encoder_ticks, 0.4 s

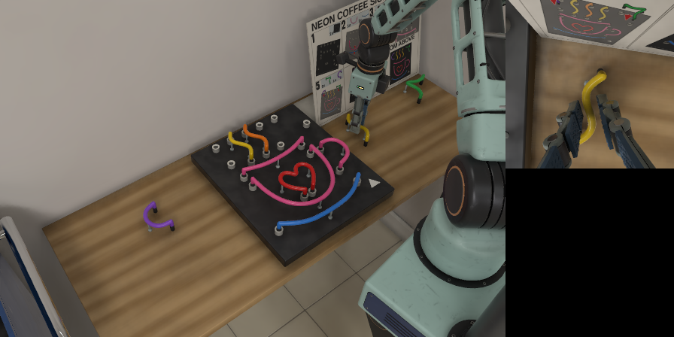R joints 46 51 13 95 -17 35 -40, 449 -316 804, 0 0 -100, 27 -96 0, 23. Torso joints 378. Base. Camera -51 547 1695, 48 -46 -75, -69 -72 0
2575,2632,2192,3133,1851,2448,1593,23,378,0,0,2048

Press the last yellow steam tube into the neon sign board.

2575,2632,2192,3133,1851,2448,1593,8,378,0,0,2048
